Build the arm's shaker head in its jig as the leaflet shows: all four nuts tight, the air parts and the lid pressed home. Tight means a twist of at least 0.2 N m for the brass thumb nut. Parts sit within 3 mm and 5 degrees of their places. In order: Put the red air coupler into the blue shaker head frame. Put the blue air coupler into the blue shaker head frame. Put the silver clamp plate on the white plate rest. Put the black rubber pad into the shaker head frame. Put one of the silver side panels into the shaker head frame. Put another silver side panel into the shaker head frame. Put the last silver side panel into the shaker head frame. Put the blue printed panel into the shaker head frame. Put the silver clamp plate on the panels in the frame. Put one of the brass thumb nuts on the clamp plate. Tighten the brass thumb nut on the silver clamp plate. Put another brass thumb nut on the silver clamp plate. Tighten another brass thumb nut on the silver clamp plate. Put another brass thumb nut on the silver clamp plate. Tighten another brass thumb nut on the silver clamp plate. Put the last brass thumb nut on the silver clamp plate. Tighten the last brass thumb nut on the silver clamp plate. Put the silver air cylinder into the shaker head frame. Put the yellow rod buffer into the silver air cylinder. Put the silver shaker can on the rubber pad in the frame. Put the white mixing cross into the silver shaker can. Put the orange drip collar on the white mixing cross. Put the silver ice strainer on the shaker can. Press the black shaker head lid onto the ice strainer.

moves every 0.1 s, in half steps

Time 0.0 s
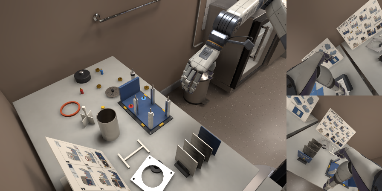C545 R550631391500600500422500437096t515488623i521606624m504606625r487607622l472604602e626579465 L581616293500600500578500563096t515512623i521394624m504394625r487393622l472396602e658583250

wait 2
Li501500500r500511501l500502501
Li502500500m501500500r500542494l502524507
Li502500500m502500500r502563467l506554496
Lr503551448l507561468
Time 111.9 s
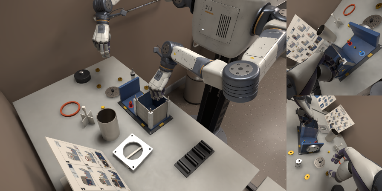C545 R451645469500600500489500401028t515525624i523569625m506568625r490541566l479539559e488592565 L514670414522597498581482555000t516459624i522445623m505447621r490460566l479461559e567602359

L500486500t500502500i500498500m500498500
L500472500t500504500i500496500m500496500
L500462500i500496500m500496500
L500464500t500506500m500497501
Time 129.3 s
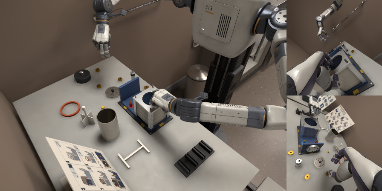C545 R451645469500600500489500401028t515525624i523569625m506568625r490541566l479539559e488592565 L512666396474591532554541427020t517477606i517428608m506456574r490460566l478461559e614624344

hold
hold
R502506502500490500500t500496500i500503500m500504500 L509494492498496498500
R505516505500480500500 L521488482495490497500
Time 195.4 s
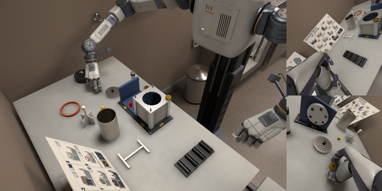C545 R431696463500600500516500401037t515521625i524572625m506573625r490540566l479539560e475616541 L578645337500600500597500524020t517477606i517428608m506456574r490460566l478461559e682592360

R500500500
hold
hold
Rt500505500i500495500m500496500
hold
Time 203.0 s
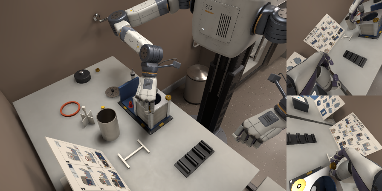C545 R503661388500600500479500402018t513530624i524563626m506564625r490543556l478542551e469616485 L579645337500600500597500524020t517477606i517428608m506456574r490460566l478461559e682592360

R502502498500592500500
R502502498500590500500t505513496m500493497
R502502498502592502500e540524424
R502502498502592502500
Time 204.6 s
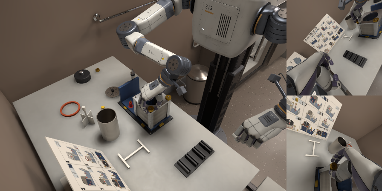C545 R503662387500600500401500484030t514524624i524568625m506570625r490542557l478541551e481617460 L579645337500600500597500524020t517477606i517428608m506456574r490460566l478461559e682592360

Ri500504500m501502500r500498507l501498506
hold
Rr500500504l500500503
R498500500500498500500r500500502l500500502
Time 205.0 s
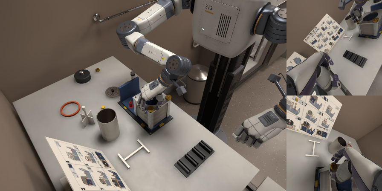C545 R503662387500600500401500484036t515521624i524573625m507573625r490540563l479539557e481617460 L579645337500600500597500524020t517477606i517428608m506456574r490460566l478461559e682592360

R487500498500490500500r500500502l500500502
R477502496500480500500
R477502482500474500500
R483500470500472500500r500500501
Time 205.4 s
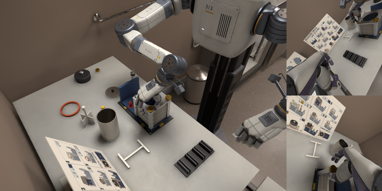C545 R500662386500600500404500473040t514517625i524573625m507572625r490541565l478540559e479616462 L579645337500600500597500524020t517477606i517428608m506456574r490460566l478461559e682592360

R476500466500472500500t501504500
R467502471500472500500t502508500
R459502487500472500500t500510499
R465500506500472500500t498510499
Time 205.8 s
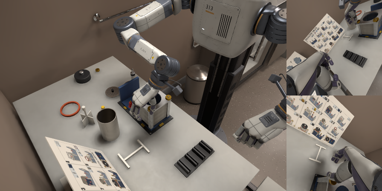C545 R495662380500600501411500454037t518521625i524573625m507572625r490541566l478540559e477614465 L579646337500600500597500524020t517477606i517428608m506456574r490460566l478461559e682592360

R479500522500472500500t497505499
R499500529498472500500t499500500e476492547
R519500527498472500500t499497500e480494540
R532500523500472500500e487494529
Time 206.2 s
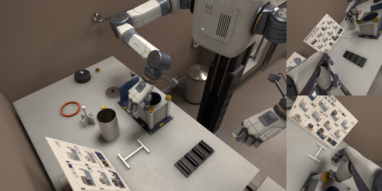C545 R493662384499600500420500440031t515526624i524573625m507572625r490541566l478540559e472612474 L578645337500600500597500524020t517477606i517428608m506456574r490460566l478461559e682592360

R542502509502472498500t500493501
R544502495500472498500t503491502
R539502477500472500500t505492501
R528500463500472500500t509496501
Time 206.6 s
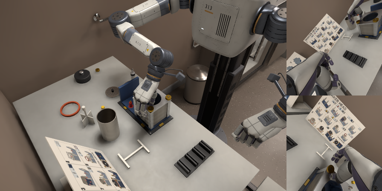C545 R500662385500600500435500424040t509517625i524573625m507572625r490541566l478540559e472612475 L578645338500600500597500524020t517477606i517428608m506456574r490460566l478461559e682592360

R508500454500474500500t509501500
R488500455500474500500t507505500
R475500470500474500500t502507500
R469498485498472500500t499507500
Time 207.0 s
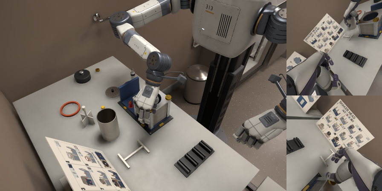C545 R500662377500600501451501413040t521517625i524573625m507572625r490541566l478540559e472611472 L579646337500600500597500524020t517477606i517428608m506456574r490460566l478461559e682592360

R471498507498472500500t497505499
R478500524500472500500t494503499e481486542
R496502533500472498500t494500500
R511502539500472498500t493495501
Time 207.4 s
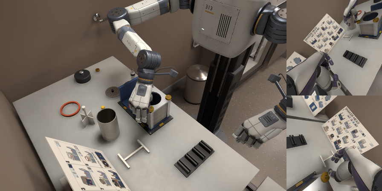C545 R496661380500600500468500405028t518530623i524573625m507572625r490541566l478540559e469609479 L579646337500600500597500524020t517477606i517428608m506456574r490460566l478461559e682592360

R528502534500472500500t495491501
R539502524500472500500t499488502
R545502500500472500500t502489501
R542502483502472498500t506493501
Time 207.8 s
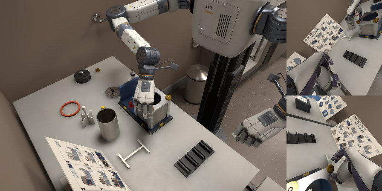C545 R502662385499600500487500401039t509518624i524572625m507572625r490541566l478540559e468609483 L578645338500600500597500524020t517477606i517428608m506456574r490460566l478461559e682592360

R528500465502472500500t506499501
R513500457500474500500t507504501
R497500458498474500500t505510500
R482500469498472498500t500514499
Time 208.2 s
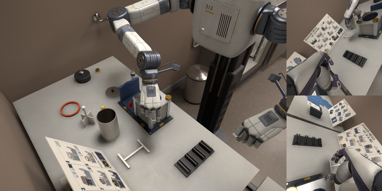C545 R506662378500600500506500400045t520512625i524572625m507572625r490541566l478540559e470608477 L579645337500600500597500524020t517477606i517428608m506456574r490460566l478461559e682592360

R471500487500472500500t497513499
R466500506500472500500t493509499
R474502525500472500500t492504499
R484502539500472500500t492498500e488498537
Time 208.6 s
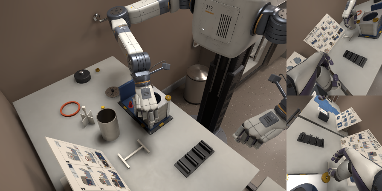C545 R502661378500600500525500403026t518531623i524572625m507572625r490541566l478540559e469607479 L579646337500600500597500524020t517477606i517428608m506456574r490460566l478461559e682592360

R504502544500472500500t494493501e489494532
R519504539502472500500t498488502
R535504524502472498500t503486502
R544502509502472498500t507489502
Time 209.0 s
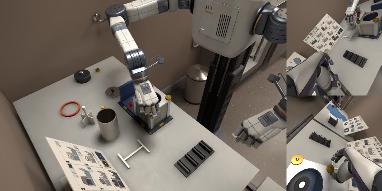C545 R503662385499600500544500410036t506522623i524572625m507572625r490541566l478540559e468607484 L578645337500600500597500524020t517477606i517428608m506456574r490460566l478461559e682592360

R545500490502472500500t510495501
R538500473500472500500t510502501
R524500463500474498500t508508500
R508500462500474498500t503514500
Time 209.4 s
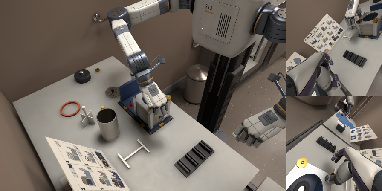C545 R510662382500600500560500420049t522508625i524572625m507572625r490541566l478540559e470609477 L579645338500600500597500524020t517477606i517428608m506456574r490460566l478461559e682592360

R497500472500482500500t497516499
Rt494511499
Rt494505500
Rt496499500
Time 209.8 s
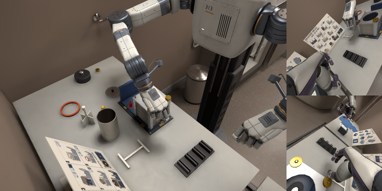C545 R510662378500600500566500425033t518524624i524572625m507572625r490541566l478540559e471610473 L579646337500600500597500524020t517477606i517428608m506456574r490460566l478461559e682592360

hold
Rt499497500
Rt500497500
R498502498
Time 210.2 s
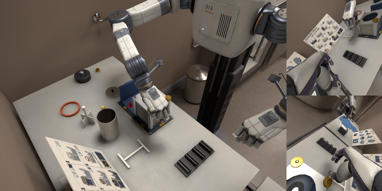C545 R510662378500600500566500425035t515523624i524572625m507572625r490541566l478540559e471610474 L579645337500600500597500524020t517477606i517428608m506456574r490460566l478461559e682592360

Rt500497501
R498502500t499497501
hold
hold
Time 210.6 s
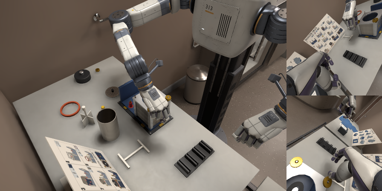C545 R510662378500600500566500425035t516522625i524572625m507572625r490541566l478540559e472610473 L579645337500600500597500524020t517477606i517428608m506456574r490460566l478461559e682592360

R486502500500490500500
R474502502500478500500t499497500
R466502514500472500500t498495500
R468502528500472500500
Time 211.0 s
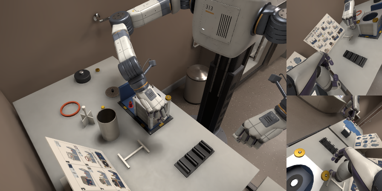C545 R507662379499600500574500433030t514527624i524572625m507572625r490541566l478540559e472611473 L579645337500600500597500524020t517477606i517428608m506456574r490460566l478461559e682592360

R479502540500472498500t499490501
R496500545500472498500t502490501
R517500540500472500500t504493501e495498509
R531498525500472500500t504498500
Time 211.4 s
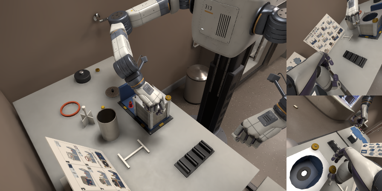C545 R506662388499600500587500451042t514516625i524572625m507572625r490541566l478540559e471612476 L578645338500600500597500524020t517477606i517428608m506456574r490460566l478461559e682592360

R540500507502474500500t503500500
R539500493502474500500t502503500
R533500480500472500500t500507500
R520500472500472498500t498509499
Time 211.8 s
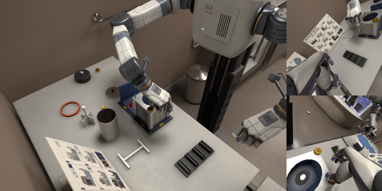C545 R512662387500600500594501466043t521514625i524572625m507572625r490541566l478540559e473612471 L578645337500600500597500524020t517477606i517428608m506456574r490460566l478461559e682592360

R501500471500472498500t494509499
R483500472500472500500t490507499
R465500486500472500500t490502500
R456502502500472500500t492497500
